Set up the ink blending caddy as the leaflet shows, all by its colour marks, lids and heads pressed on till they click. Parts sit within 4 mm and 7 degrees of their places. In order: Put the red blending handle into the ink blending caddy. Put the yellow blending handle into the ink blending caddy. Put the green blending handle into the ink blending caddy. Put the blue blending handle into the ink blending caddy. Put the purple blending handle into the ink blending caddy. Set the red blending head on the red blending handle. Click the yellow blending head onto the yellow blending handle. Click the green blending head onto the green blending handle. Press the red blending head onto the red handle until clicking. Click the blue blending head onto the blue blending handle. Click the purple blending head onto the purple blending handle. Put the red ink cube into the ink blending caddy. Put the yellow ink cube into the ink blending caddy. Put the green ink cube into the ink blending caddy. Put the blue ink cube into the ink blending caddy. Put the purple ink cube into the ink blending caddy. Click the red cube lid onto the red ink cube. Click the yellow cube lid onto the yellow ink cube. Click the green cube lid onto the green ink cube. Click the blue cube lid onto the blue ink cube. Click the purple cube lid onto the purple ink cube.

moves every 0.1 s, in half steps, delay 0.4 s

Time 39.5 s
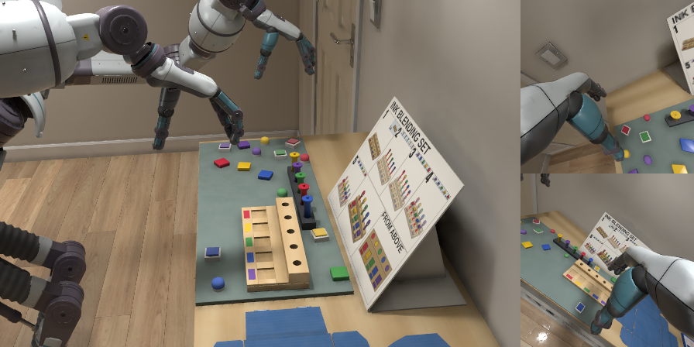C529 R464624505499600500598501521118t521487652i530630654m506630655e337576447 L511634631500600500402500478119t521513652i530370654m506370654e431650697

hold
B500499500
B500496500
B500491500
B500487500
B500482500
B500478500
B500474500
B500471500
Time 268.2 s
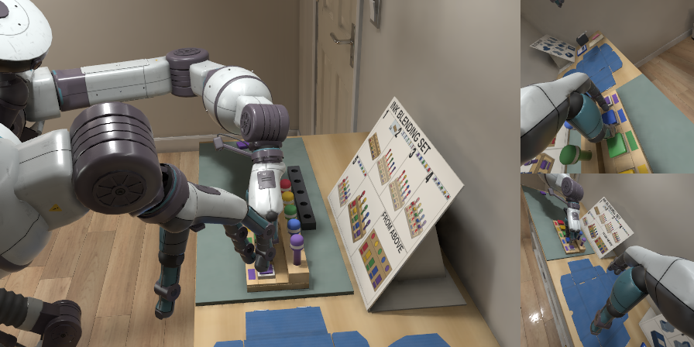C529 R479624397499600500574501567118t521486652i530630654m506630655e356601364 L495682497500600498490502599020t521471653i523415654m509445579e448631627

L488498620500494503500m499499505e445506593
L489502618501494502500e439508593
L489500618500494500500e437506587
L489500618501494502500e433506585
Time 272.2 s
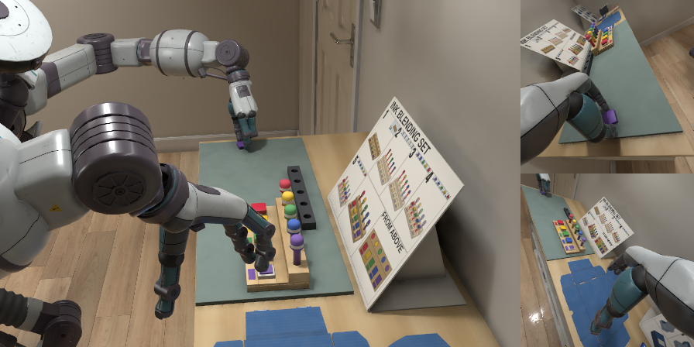C529 R479624397499600500574501567118t521486652i530630654m506630655e356601364 L481690639500600498463502593021t521471653i522413654m508446593e368638699

hold
Lt500496500i501504500
Lt500495500
Li500501500
L500500500t500498500m500500499
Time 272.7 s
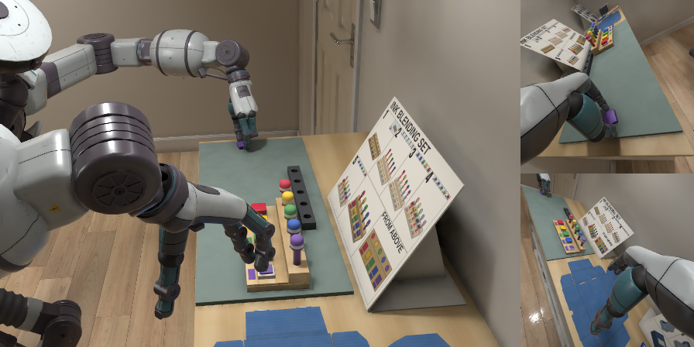C529 R479624397499600500574501567118t521486652i530630654m506630655e356601364 L481690640500600499463501593019t521470653i523416655m508446593e369638699

L500496500t500498499m500500498
L500486497t500497499i500503499m500500497
L501476494i500503500
L502462480e509482498
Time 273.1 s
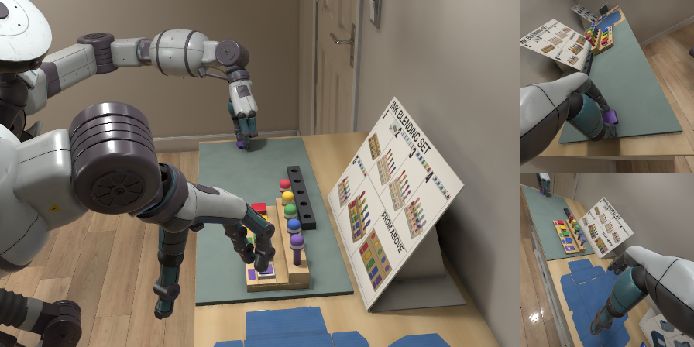C529 R479624397499600500574501567118t521486652i530630654m506630655e356601364 L481689640500600499463501593017t521470654i523418655m508446593e369638699

L504452461
L508448428500502500500
L509456401500506500500
L512464386500506500500e557486481
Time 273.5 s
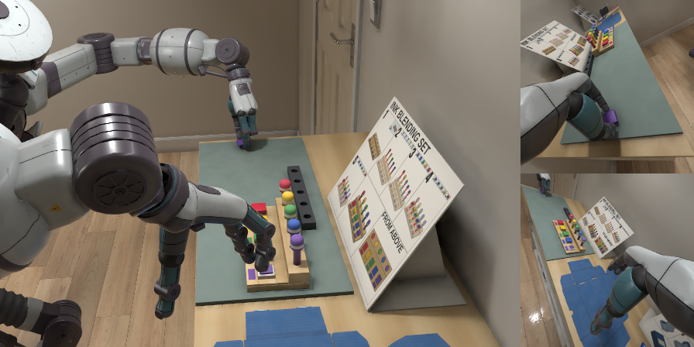C529 R479624397499600500574501567118t521486652i530630654m506630655e356601364 L481687639500600498463502593016t521469653i523418655m508446590e369638699

L512474383500506500500e562484477
L512482383500506500500e566488473
L512490380500506500500e567494470
L512494380499506498500e568496466
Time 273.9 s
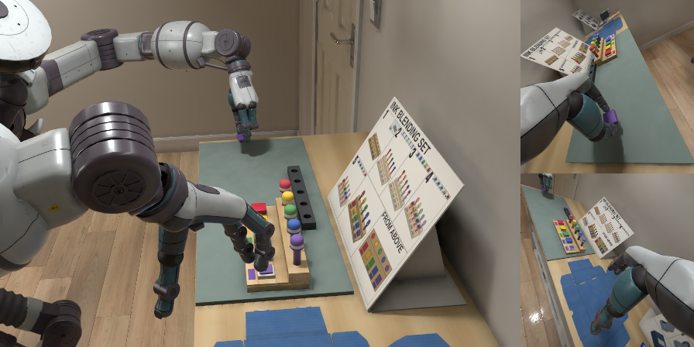C529 R478624397499600500574501567118t521486652i530630654m506630655e356601364 L482678627500600498464502593016t521469653i523418655m508446590e374635697

L511496379499506498500e570496462
L509502380499506498500e573496457
L511500379497506500500e575494453
L512500380499506498500e575494450
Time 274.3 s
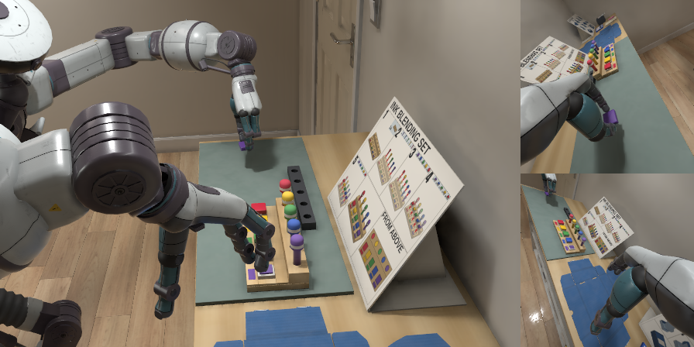C529 R479624397499600500574501567118t521486652i530630654m506630655e356601364 L485674603500600499468501595016t521469653i523418655m508446590e388632692

L512500380500506500500e577496443
L512500380500508500500e576494439
L512500380e576490431
L511502379499506498500e571496433
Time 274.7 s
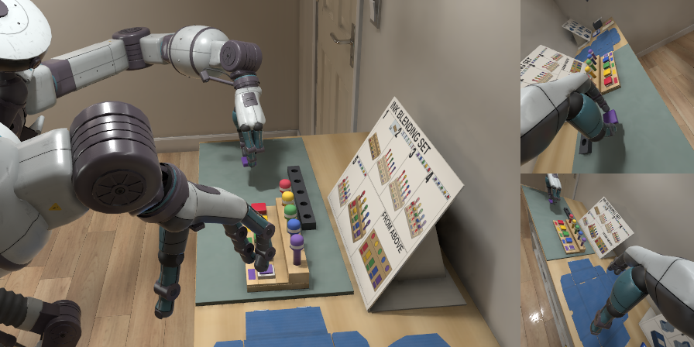C529 R479624397499600500574501567118t521486652i530630654m506630655e356601364 L487673579500600499472501596016t521469653i523418655m508446590e403631683

L511500379499506498500e572496424
L512502380499508498500e568494422
L512500380499506498500e564490418
L512500380499506498500e562496415
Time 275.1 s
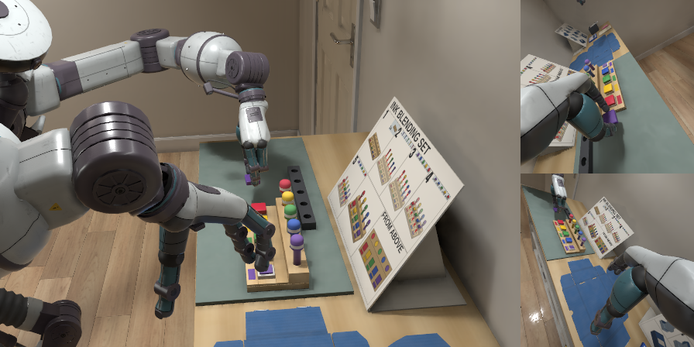C529 R479624397499600500574501567118t521486652i530630654m506630655e356601364 L489674555499600499476501597016t521469653i523418655m508446590e418629670

L509500380499506498500e559496409
L511500382499506498500e554494408
L512500380499506498500e550492404
L512506380499506498500e546498402
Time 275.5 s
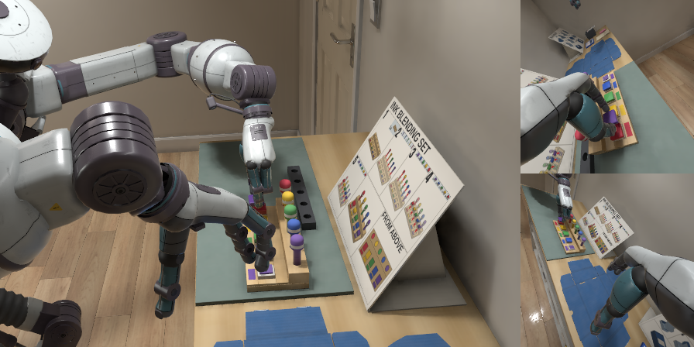C529 R479624397499600500574501567118t521486652i530630654m506630655e356601364 L492674531500600499481501598016t521469653i523418655m508446590e433627654

L510512384499506498500e542504400
L510516403e532508416
L508520425499502498500e521510435
L506522454
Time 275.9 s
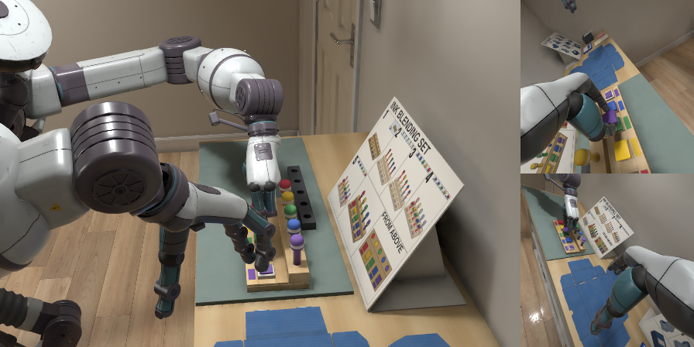C529 R479624397499600500574501567118t521486652i530630654m506630655e356601364 L494674507500600499485501599016t521469653i523418655m508446590e444626635

L502520475
L502518490
L502514496
hold
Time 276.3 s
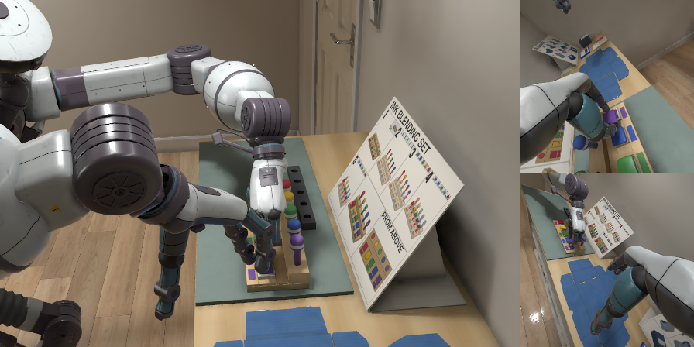C529 R479625397499600500574501567118t521486652i530630654m506630655e356601364 L496677487500600499488501599016t521469653i523418655m508446590e451627617

hold
hold
L498506501500498500500
L498512501500496500500
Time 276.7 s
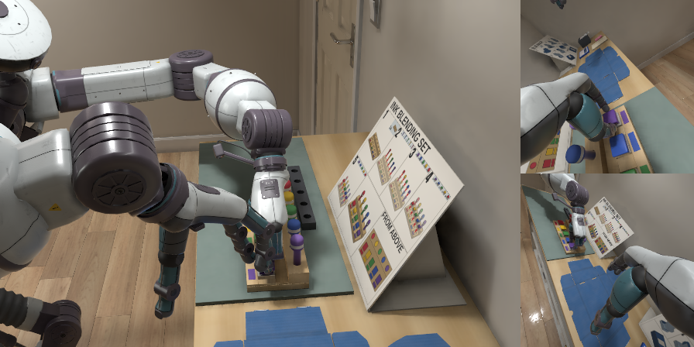C529 R479624397499600500574501567118t521486652i530630654m506630655e356601364 L496680483500600498488502599016t521469653i523418655m508446590e452629614

L498516501
L501514502
hold
hold
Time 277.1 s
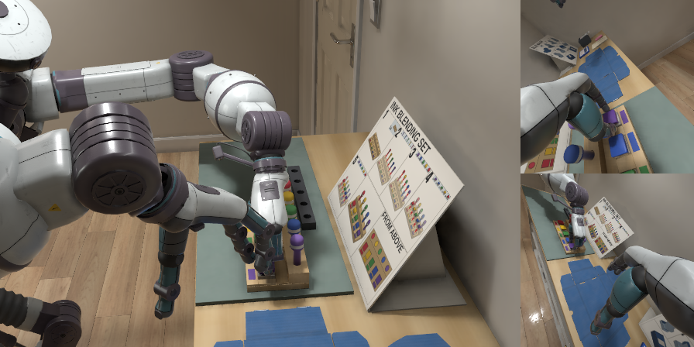C529 R479624397499600500574501567118t521486652i530630654m506630655e356601364 L496681483500600498487502599016t521469653i523418655m508446590e452630614

hold
L500506500t500492499i501509498m500500499
L500508500t502483496i503518495m500500497
L500508500t503473493i505527491m500500496
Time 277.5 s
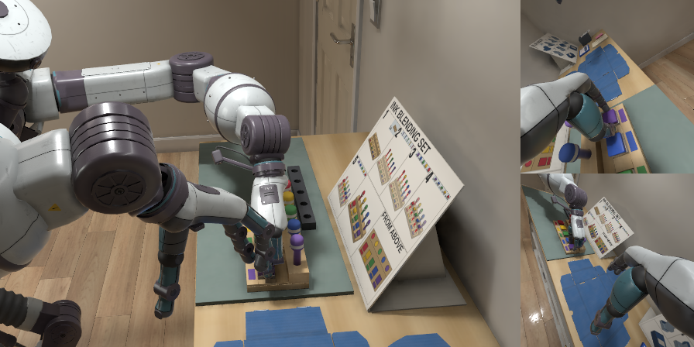C529 R479624397499600500574501567118t521486652i530630654m506630655e356601364 L496683483500600498487502599016t521469653i523418655m508446590e452631615

L500510500t503472492i505527490m500500496
L500512500t503472492i504528490m500500496
Lm500500496
L500512500m500500496
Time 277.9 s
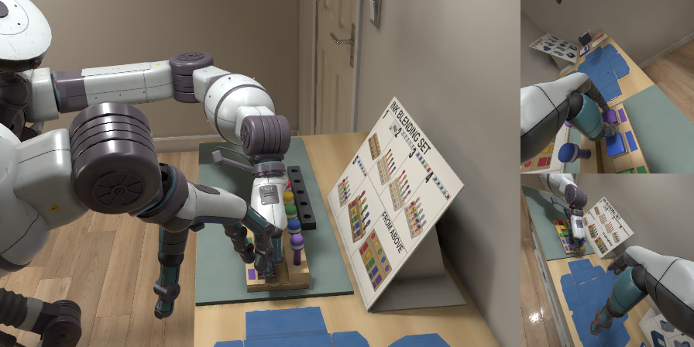C529 R479624397499600500574501567118t521486652i530630654m506630655e356601364 L496683483500600498487502599014t521468653i523419655m508446588e452631615

hold
Lm500499498
hold
Lm500499498
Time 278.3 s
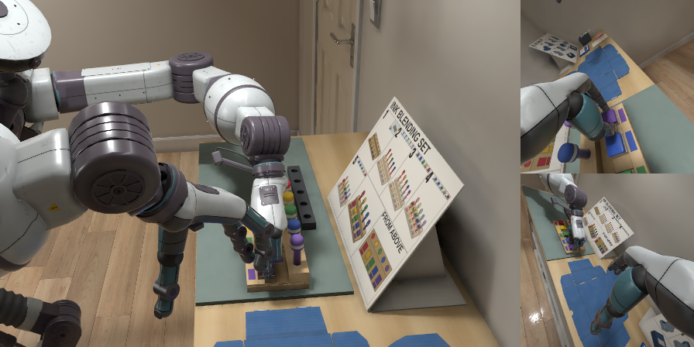C529 R478624397499600500574501567118t521486652i530630654m506630655e356601364 L496683483501600498487502599014t521467653i523420655m508446582e452631615

L500510500
L500506500
L500504500t502485496i502514496
Lt500500499i500501500m500500501
Lt500501500i500499500
hold
Lt500500501i500500499
Lt500501500i500499500
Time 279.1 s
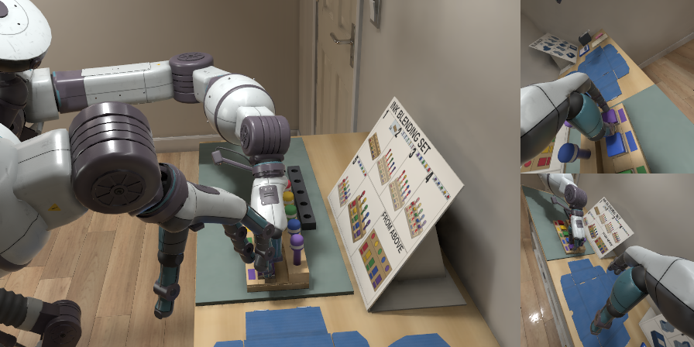C529 R479624397499600500574501567118t521486652i530630654m506630655e356601364 L496683483500600498487502599015t521468653i523419655m509445578e452631615

Lt500503500i499497500
hold
Lt501504500i500498500
hold
L501494502t501504500i500501500
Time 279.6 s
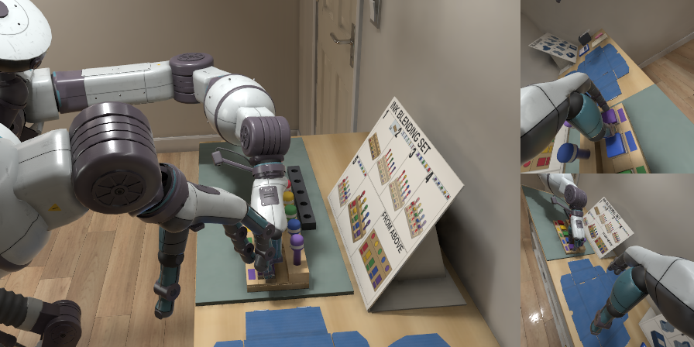C529 R479624397499600500574501567118t521486652i530630654m506630655e356601364 L496684483500600498487502599018t521470653i523417654m509445579e452631615

L500484503i500501500e500486503
L498466501t500504500e500476500
L498448501e498468501
L494424505500498500500t500503500i499495500m500501505e497460505
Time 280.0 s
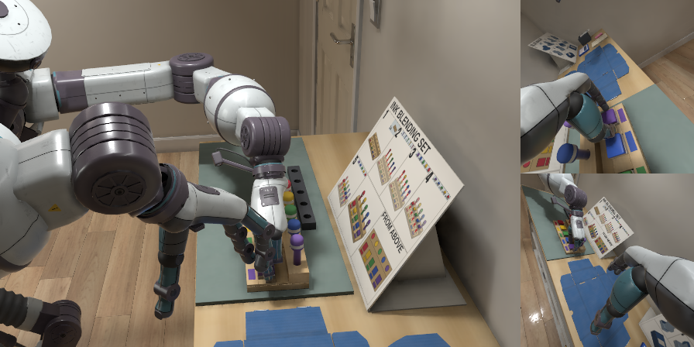C529 R479624397499600500574501567118t521486652i530630654m506630655e356601364 L496684483500600498487502599020t521471653i523414655m509445579e452631614

L482410515500492500500t500505500i499491500m500502509e490444522
L466402528500484500500t500507500i499489500m500501509e481434542
L452408545500476500500t500509500i499489500m500500507e471422558
L441426554498470501500t500510500i500489500m500499505e462428573
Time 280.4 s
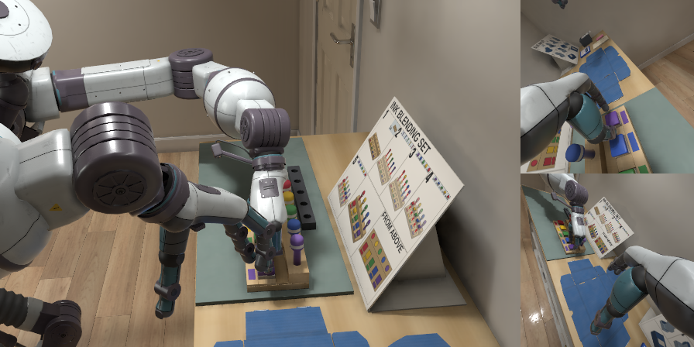C529 R479624397499600500574501567118t521486652i530630654m506630655e356601364 L496678483500600498487502599024t521475653i523415655m509445579e452627615

L438444557498468501500t500511500i500489500e456430576
L444468552498470501500t500511500i500489500
L460484539500478500500t500511500i500489500
L472494526501486502500t500510500i500490500
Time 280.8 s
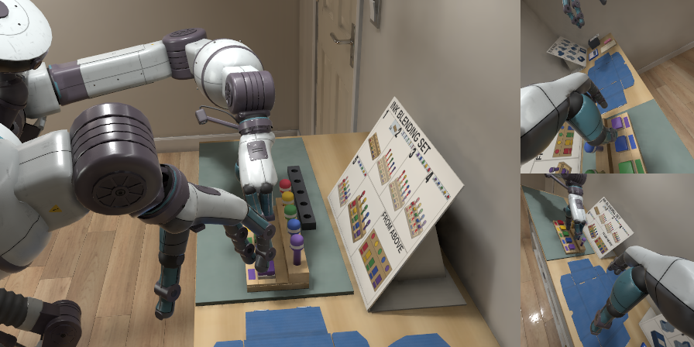C529 R479624397499600500574500567118t521486652i530630654m506630655e356601364 L490660489501600498477502597036t521482653i521403655m508446590e448615622

L481498518501492502500
L486500512501494502500
hold
hold
